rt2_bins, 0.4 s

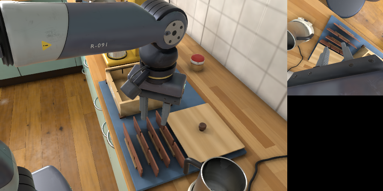R 401 -10 1122, -1 0 -100, -62 79 0, 37. Camera 184 -292 1499, 41 63 -66, 84 -54 1

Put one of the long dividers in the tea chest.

0 133 158 80 128 127 220 208
